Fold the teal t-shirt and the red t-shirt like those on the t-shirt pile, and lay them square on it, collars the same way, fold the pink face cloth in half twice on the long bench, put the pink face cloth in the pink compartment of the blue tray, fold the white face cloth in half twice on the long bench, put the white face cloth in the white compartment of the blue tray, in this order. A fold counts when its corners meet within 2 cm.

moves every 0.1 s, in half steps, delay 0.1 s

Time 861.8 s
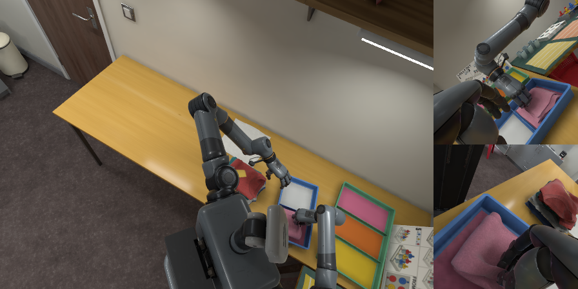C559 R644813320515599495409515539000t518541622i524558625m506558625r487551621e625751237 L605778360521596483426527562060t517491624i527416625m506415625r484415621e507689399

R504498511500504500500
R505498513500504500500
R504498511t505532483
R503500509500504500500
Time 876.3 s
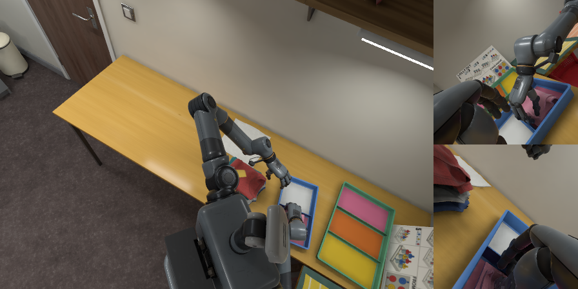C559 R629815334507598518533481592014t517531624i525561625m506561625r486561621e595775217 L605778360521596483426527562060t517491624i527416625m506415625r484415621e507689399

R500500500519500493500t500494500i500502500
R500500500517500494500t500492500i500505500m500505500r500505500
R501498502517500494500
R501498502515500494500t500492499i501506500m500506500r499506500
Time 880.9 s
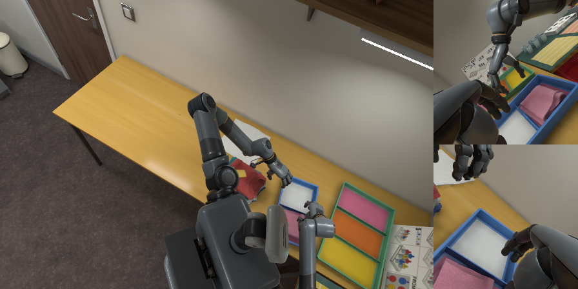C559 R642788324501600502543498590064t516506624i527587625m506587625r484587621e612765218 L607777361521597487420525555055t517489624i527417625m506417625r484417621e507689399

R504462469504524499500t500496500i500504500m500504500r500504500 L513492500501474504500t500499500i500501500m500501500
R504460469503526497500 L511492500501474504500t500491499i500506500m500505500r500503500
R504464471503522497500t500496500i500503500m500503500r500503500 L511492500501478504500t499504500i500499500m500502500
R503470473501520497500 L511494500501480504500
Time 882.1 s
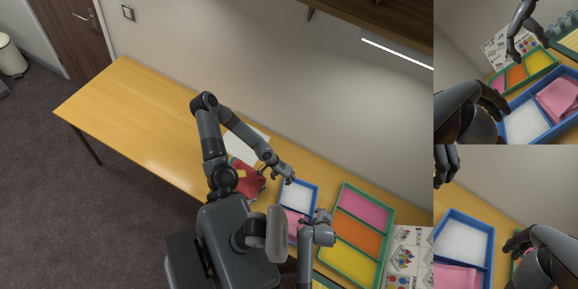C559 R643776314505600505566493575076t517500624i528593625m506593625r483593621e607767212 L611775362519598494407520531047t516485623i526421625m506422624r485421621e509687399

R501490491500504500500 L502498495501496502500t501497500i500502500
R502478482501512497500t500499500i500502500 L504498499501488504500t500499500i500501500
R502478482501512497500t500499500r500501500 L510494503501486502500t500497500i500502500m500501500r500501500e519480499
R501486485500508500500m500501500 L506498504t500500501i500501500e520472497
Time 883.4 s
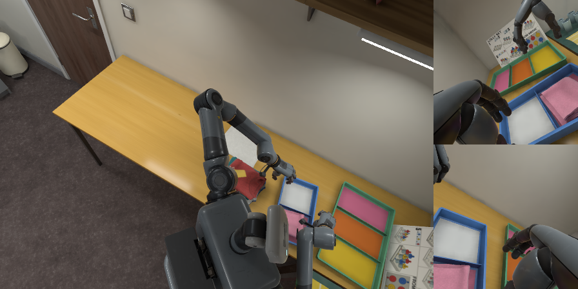C559 R644771310507600505572491569080t517498624i528595625m506595625r483595621e607767212 L612774362518598496405518524044t517484624i526423625m506423624r485422621e512682398

B496500472
R501500496 L501500497 B494500460
B492500451
L501498496 B491500442
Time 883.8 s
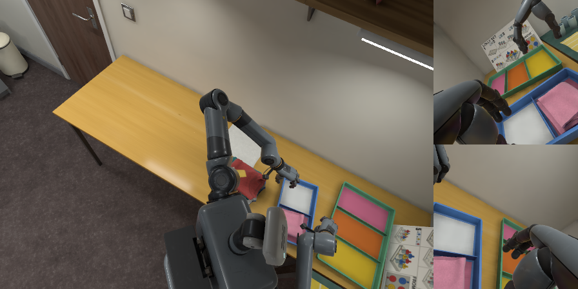C559 R644771301507600505576492564080t517498624i528595625m506595625r483595621e601767206 L617775356517598494406518530044t517484624i526423625m506423624r485422621e520682398

R499498498 B490501435
B490501428
R499500498 L500500500 B489501424
B488501421
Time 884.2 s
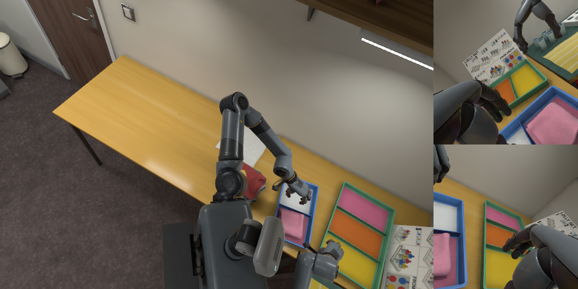C559 R644771277508600503587491549080t517498624i528595625m506595625r483595621e583767192 L627774336516598491414518547044t517484624i526423625m506423624r485422621e540682396

B487501419
B488501420
B488501423
B489501428
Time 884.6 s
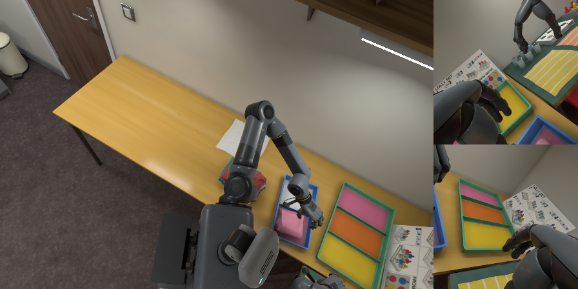C559 R637771248508600502596491527080t517498624i528595625m506595625r483595621e558767179 L634774309513598488427518566044t517484624i526423625m506423624r485422621e564682388

B490501434
B491501441
B492501450
R501500502 B494501460
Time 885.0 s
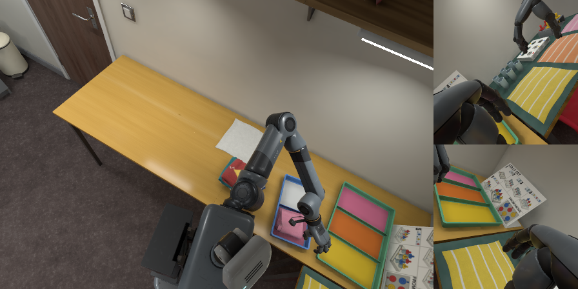C559 R625771225509600500599491507080t517498624i528595625m506595625r483595621e534767174 L635774286511598485442518579044t517484624i526423625m506423624r485422621e582682377

B496500472
L501502502 B497500483
R503500503 L501502504 B498500494
B493500501
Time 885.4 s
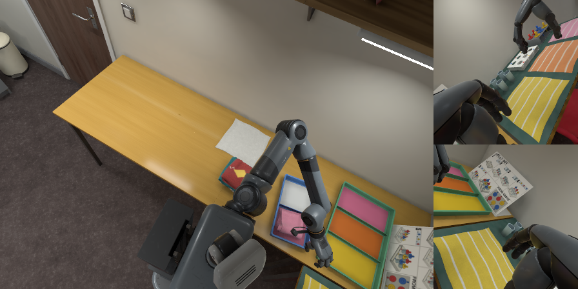C559 R619771216509600499600491498080t517498624i528595625m506595625r483595621e523767173 L634774275509598484450518584044t517484624i526423625m506423624r485422621e590682371

B484500507
B472500512
R491494503 B461500517
B452499520
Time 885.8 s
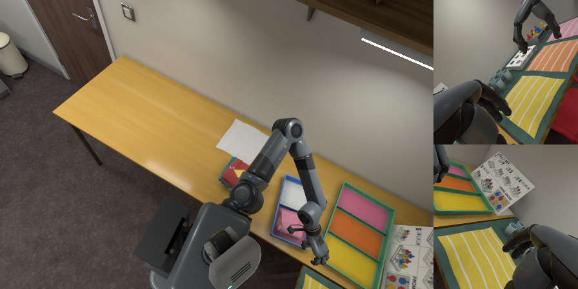C559 R615772219508600499600492499080t517498624i528595625m506595625r483595621e519767176 L629775279509598485449518584044t517484624i526423625m506423624r485422621e583682375

R493496505 L493496505 B445499523
B439499525
B435499525
B433498526
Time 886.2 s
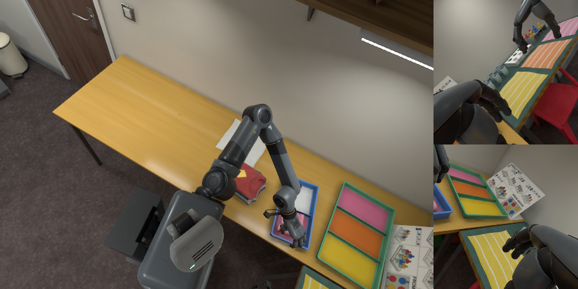C559 R596771235508600500600492505080t517498624i528595625m506595625r483595621e503767185 L606775296510598485443518580044t517484624i526423625m506423624r485422621e554682388

B433498526
B435498524
B440499521
B446499519
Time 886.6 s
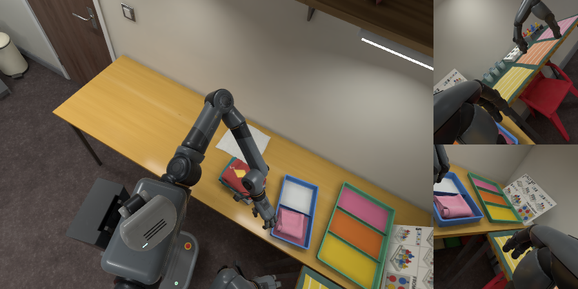C559 R571771253509600500599491513080t517498624i528595625m506595625r483595621e484767195 L577774314512598486437518576044t517484624i526423625m506423624r485422621e519682402

B454499517
B463499515
B473500509
B484500504
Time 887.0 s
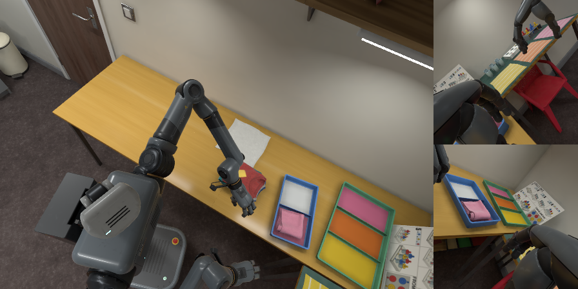C559 R553771264509600501598491518080t517498624i528595625m506595625r483595621e469767202 L556774325513598486433519572044t517484624i526423625m506423624r485422621e493682409

B495500502
B500500506
B501500513
B500500523
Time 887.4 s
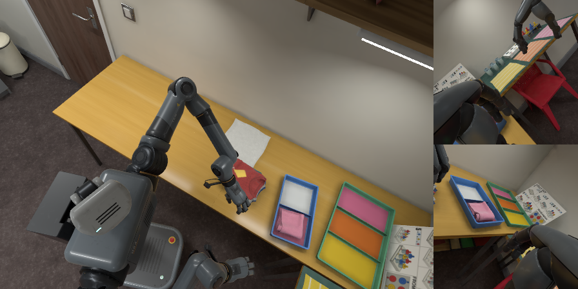C559 R550771266509600501598491520080t517498624i528595625m506595625r483595621e466767203 L552774327513598487432518571044t517484624i526423625m506423624r485422621e487682411

B500500532
B500500540
R499498503 L499500503 B500500547
B500500553
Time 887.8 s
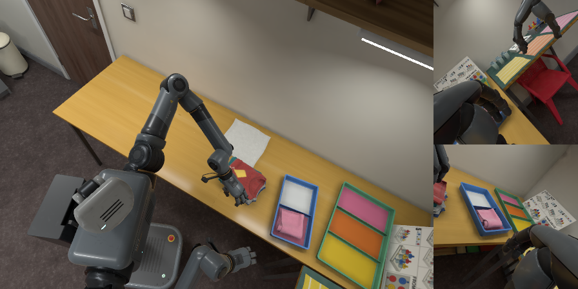C559 R552771276509600502596491528080t517498624i528595625m506595625r483595621e474767206 L549774338514598488426518565044t517484624i526423625m506423624r485422621e477682415

B500500559
B500500565
L496498501500498500500 B500500571
R499500503 B500500575
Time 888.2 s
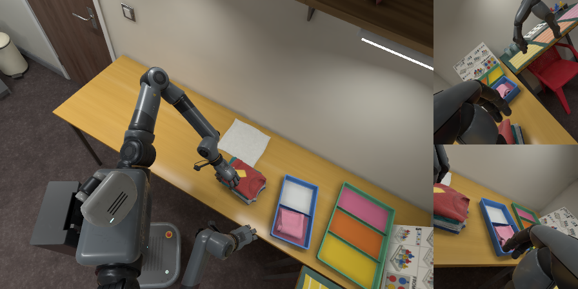C559 R554771297508600503589491544080t517498624i528595625m506595625r483595621e490767215 L540775357515598490416518552044t517484624i526423625m506423624r485422621e456683421

B500500578
B500500581
B500500584
L498500501 B500500585
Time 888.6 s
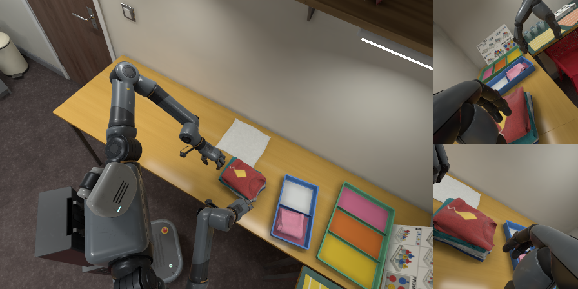C559 R551771326507600505577491563080t517498624i528595625m506595625r483595621e507767231 L523774380517598494406518530044t517484624i526423625m506423624r485422621e427682424

B500500585
B500500584
B500500583
B500500581
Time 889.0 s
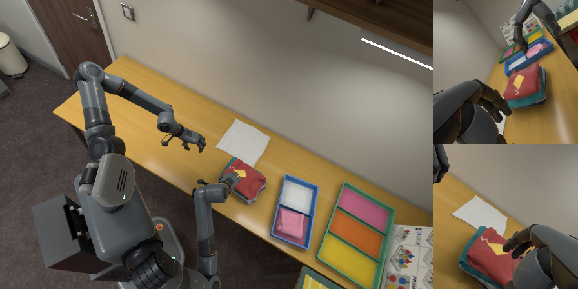C559 R540771354506600506559491580080t517498624i528595625m506595625r483595621e521767251 L499774401518598499402518506044t517484624i526423625m506423624r485422621e395682418

B500500578
B500500573
B500500568
B500500563
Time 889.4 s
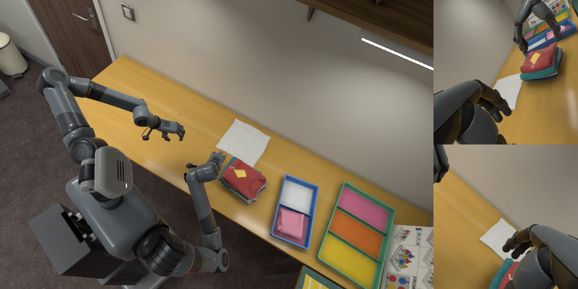C559 R524771378504600508539492592080t517498624i528595625m506595625r483595621e529767273 L474774414518598503403518483044t517484624i526423625m506423624r485422621e368682407

L502500499 B500500557
B500500550
B500500543
R501500497 B500500536
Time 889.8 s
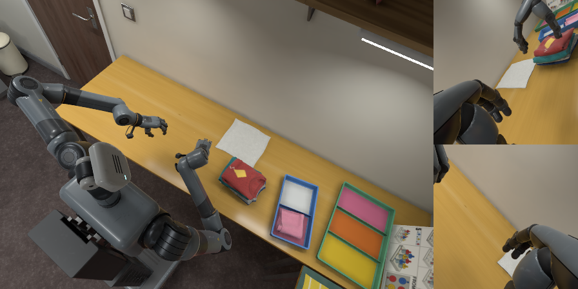C559 R508771392503600508522491597080t517498624i528595625m506595625r483595621e532767290 L453774419517598506407518467044t517484624i526423625m506423624r485422621e350682394

L502500499 B500500528
R504500499 B500500519
B500500510
L504498499501502502500
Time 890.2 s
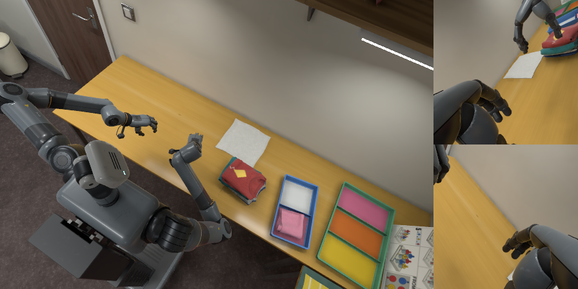C559 R500771399502600508513491599080t517498624i528595625m506595625r483595621e532767299 L442775420517598507411518459044t517484624i526423625m506423624r485422621e342682387

hold
L502500499500500500500
hold
hold
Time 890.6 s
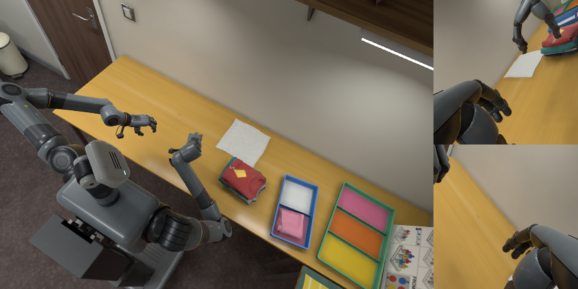C559 R499771399502600508513491599080t517498624i528595625m506595625r483595621e532767299 L442774420516598508411518459044t517484624i526423625m506423624r485422621e342682386

hold
L502498499
L507496502502502499500
L513494506506506498500
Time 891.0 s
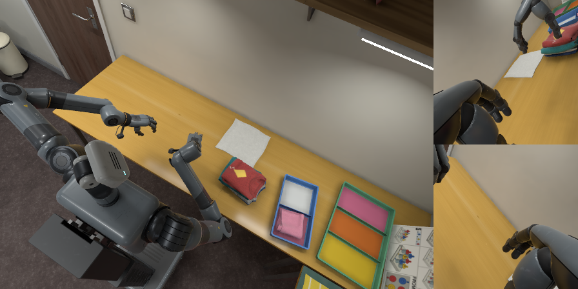C559 R499771399502600508513491599080t517498624i528595625m506595625r483595621e532767299 L442774420516598508411518459044t517484624i526423625m506423624r485422621e342682387

L519490510508508497500
L528486511511510494500
L536482512512512493500
L544480516516512492500
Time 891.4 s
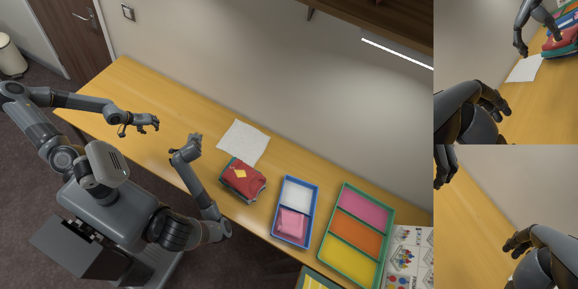C559 R499771399502600508513491599080t517498624i528595625m506595625r483595621e532767299 L446772422519597512409522465044t517484624i526423625m506423624r485422621e344682389

L554476519520514491500
Re500498500 L563474522522514490500e528510530
L568472522523512487500e531516533
L573472524525510487500e528528535
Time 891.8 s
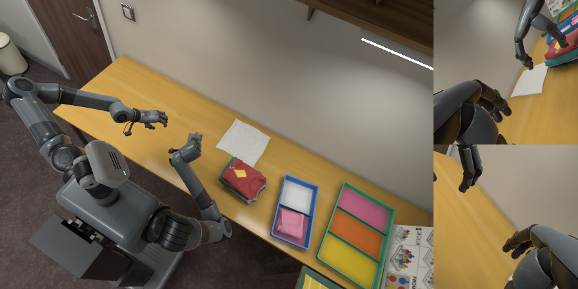C559 R499771399502600508513491599080t517498624i528595625m506595625r483595621e532767299 L458767427527594523408532478044t517484624i526423625m506423624r485422621e350682395

L576472527527506486500e533538537
L575472530526502484500e532546535
L573474535525496487500e531554533
L566480542524492489500e531564531
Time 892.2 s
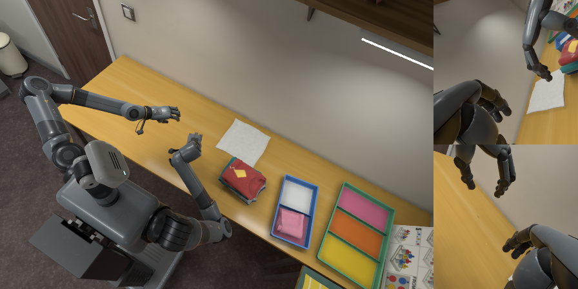C559 R499771399502600508513491599080t517498624i528595625m506595625r483595621e532767299 L474761433537585537411544490044t517484624i526423625m506423624r485422621e356689402

L553488546521486492500e524574525
L538496552516480496500e520582520
L522508554509476501500e519592510
L509516552504472505500e516596503
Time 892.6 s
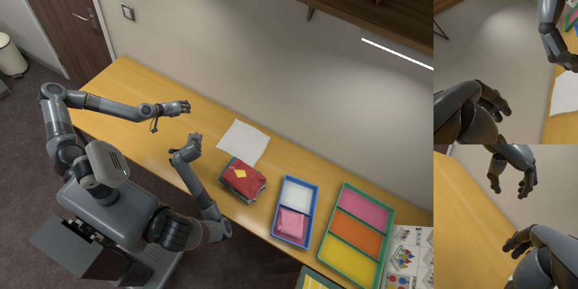C559 R499771399502600508513491599080t517498624i528595625m506595625r483595621e532767299 L486758444537577552414549488044t517484624i526423625m506423624r485422621e362704408

L495520544496472506500e511594494
L485520535488474507500e506588487
L475520530483474506500e503586480
L464526524479476508500e500584472
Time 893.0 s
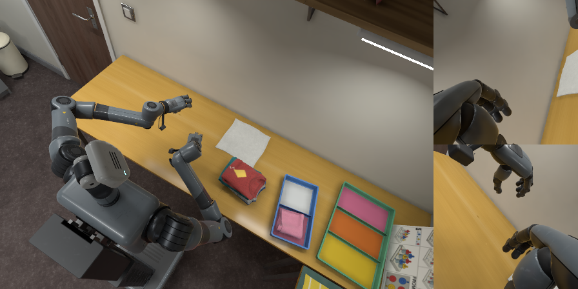C559 R499771399502600508513491599080t517498624i528595625m506595625r483595621e532767299 L485761454523581555416545469044t517484624i526423625m506423624r485422621e365723407

L452534520476478509500e496578467
L443542514472482510500e494576462
L438548510470486511500e493570458
L433550503470490511500e490562457
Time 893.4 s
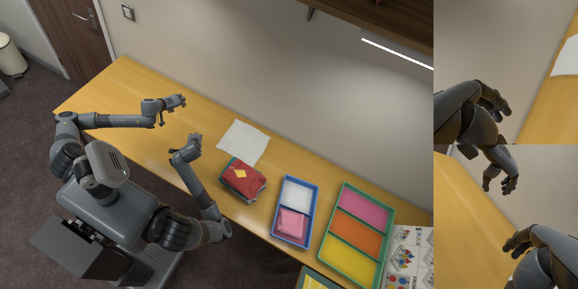C559 R499771399502600508513491599080t517498624i528595625m506595625r483595621e532767299 L475769458510591541420532449044t517484624i526423625m506423624r485422621e364740401

L433548497471492508500e490554457
L435546492473494508500e490548457
L437542491474496505500e491540459
L443538489476498505500e493534462
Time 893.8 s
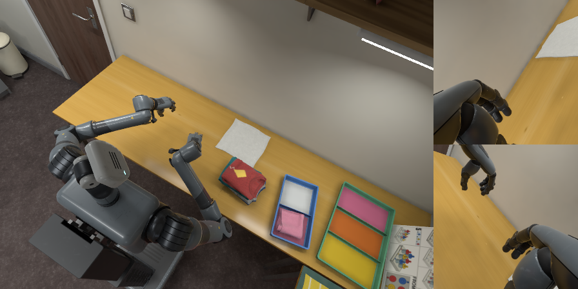C559 R499771399502600508513491599080t517498624i528595625m506595625r483595621e532767299 L461780457502598521422515440044t517484624i526423625m506423624r485422621e362752391

L448534487480500503500e492528467
L457528488484500504500e494522472
L466520489488500502500e496516478
L478512491490500502500e497510486
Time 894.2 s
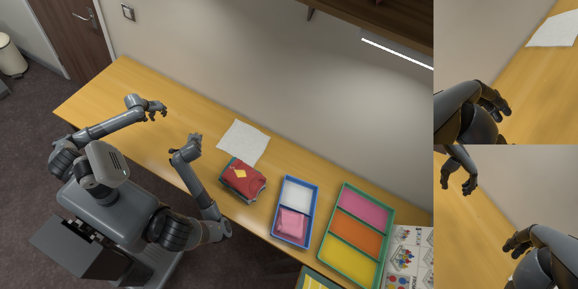C559 R499771399502600508513491599080t517498624i528595625m506595625r483595621e532767299 L449788454500600506422504438044t517484624i526423625m506423624r485422621e360758383

L487508494e499506492
hold
hold
hold
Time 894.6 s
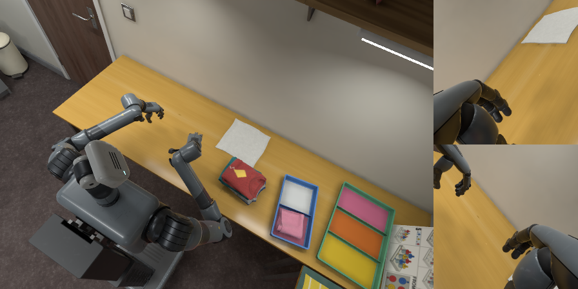C559 R499771399502600508513491599080t517498624i528595625m506595625r483595621e532767299 L446790452500600501422501438044t517484624i526423625m506423624r485422621e359760381

R509504507500502500500r500501500
R521510518t500499500i500501500m500501500r500502500
R535516532498504501500
R547524542496508501500t500498500i500502500m500503500r500502500
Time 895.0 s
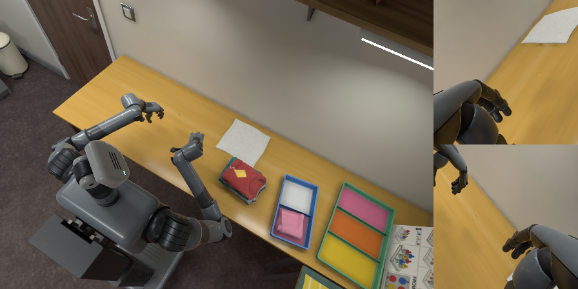C559 R502773401502600508514492599081t517498624i528595625m506596625r483596621e532766300 L446790452500600501422501438044t517484624i526423625m506423624r485422621e360760381

R557530551498510501500i500502500m500502500
R564532558498510501500t500497500i500503500m500503500r500502500
R570534562498512501500
R572538563497512499500t500498500i500502500m500502500r500502500
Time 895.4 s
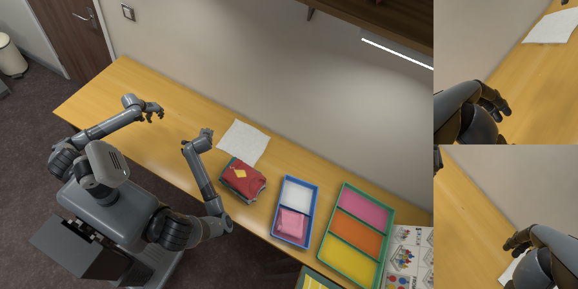C559 R515779413501600505521495598087t516495624i528599625m506598625r483598621e533765305 L446790452500600501422501438044t517484624i526423625m506423624r485422621e360760381

R571542561497512499500
R571544559498512501500t500499500i500501500m500502500r500502500
R567546554500512500500
R562546547500512500500
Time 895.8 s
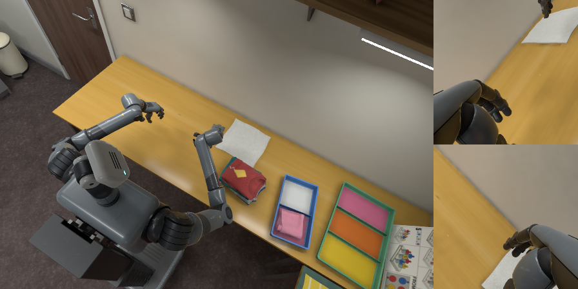C559 R530788426501600502530497595091t516493623i528600625m506600625r483600621e533761313 L446790452500600501422501438044t517484624i526423625m506423624r485422621e359760381

R560544542500512500500
R556540537502512499500
R552540532502512499500
R550540526502510499500
